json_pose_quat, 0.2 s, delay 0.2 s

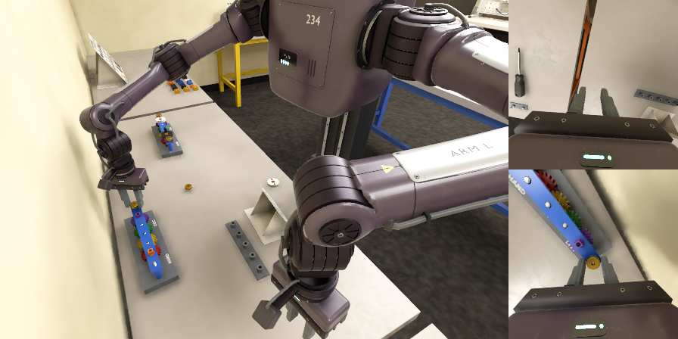R 534 -255 89, 0 0 -100, 78 -63 0, 30. L 430 343 211, 0 0 -100, 0 -100 0, 28. Base. Camera 630 475 699, -49 -63 -60, -79 61 0
{"right": {"position": [0.534, -0.255, 0.089], "rotation": [0.001, 0.902, 0.431, 0.000], "gripper": 0.030}, "left": {"position": [0.430, 0.343, 0.211], "rotation": [0.001, 1.000, -0.001, 0.001], "gripper": 0.028}, "base": [0.000, 0.000, 0.000]}

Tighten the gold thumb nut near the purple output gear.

{"right": {"position": [0.534, -0.256, 0.088], "rotation": [0.000, 0.902, 0.431, 0.001], "gripper": 0.024}}
